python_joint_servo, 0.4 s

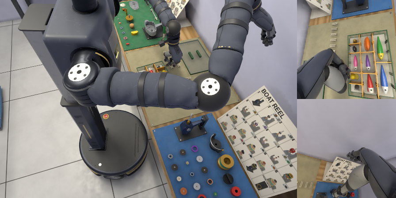R joints 101 16 -73 85 -116 97 -116, 592 -9 1282, 0 0 -100, 100 0 0, 96, tips 15 -12 123, 21 106 124, 4 106 125, -13 107 122, -28 104 102. L joints 55 61 -85 121 61 -63 26, 358 207 899, -38 18 -91, -70 59 41, 0, tips 23 -46 82, 17 -51 125, 6 -43 78, -10 -40 68, -23 -38 63. Torso joints 796. Base. Camera 229 -564 1764, 2 53 -85, 100 0 3
right.servo_j([1.765, 0.271, -1.271, 1.490, -2.020, 1.691, -2.016])
right.gripper.move(0.096)
right.move_thumb(0.015, -0.012, 0.123)
right.move_index(0.021, 0.106, 0.124)
right.move_middle(0.004, 0.106, 0.125)
right.move_ring(-0.013, 0.107, 0.122)
right.move_little(-0.028, 0.104, 0.102)
left.servo_j([0.955, 1.067, -1.484, 2.119, 1.066, -1.099, 0.448])
left.gripper.move(0.000)
left.move_thumb(0.023, -0.046, 0.082)
left.move_index(0.017, -0.051, 0.125)
left.move_middle(0.006, -0.043, 0.078)
left.move_ring(-0.010, -0.040, 0.068)
left.move_little(-0.023, -0.038, 0.063)
torso.move(0.796)
base.move(0.000, 0.000, 0.000)

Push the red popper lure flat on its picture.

right.servo_j([1.766, 0.270, -1.270, 1.492, -2.020, 1.693, -2.014])
left.servo_j([0.817, 1.199, -1.496, 2.238, 0.797, -0.875, 0.543])
left.move_thumb(0.022, -0.045, 0.081)
left.move_index(0.017, -0.048, 0.125)
left.move_middle(0.006, -0.043, 0.074)
left.move_ring(-0.010, -0.040, 0.067)
left.move_little(-0.022, -0.039, 0.060)
